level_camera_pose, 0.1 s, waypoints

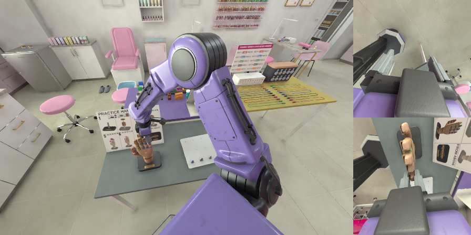R -150 539 377, 1 100 0, -22 0 98, 16. L -493 432 -191, 0 100 0, -75 0 66, 94. Head -42 45. Camera 801, 0 71 71, 100 0 0
R462635344501600500478500598016 L377608202500600500425500566094 E500500

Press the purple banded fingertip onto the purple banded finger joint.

R462637344501600500478500598000 E504501
